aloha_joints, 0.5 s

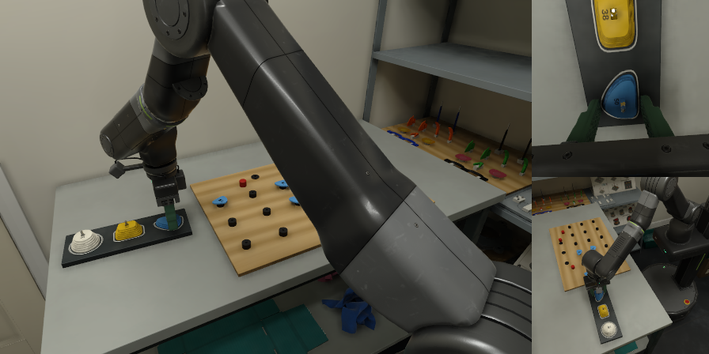R joints -28 59 64 0 57 -62, 637 231 31, 0 0 -100, 100 -1 0, 49. Torso joints 447. Base. Camera -32 250 519, 80 -31 -52, -37 -93 -2
[-0.484, 1.022, 1.125, 0.004, 0.990, -1.079, 0.44, 0.447, 0.000, 0.000, 0.000]

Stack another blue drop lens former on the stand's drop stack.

[-0.464, 0.958, 1.146, 0.005, 1.033, -1.099, 0.44, 0.447, 0.000, 0.000, 0.000]
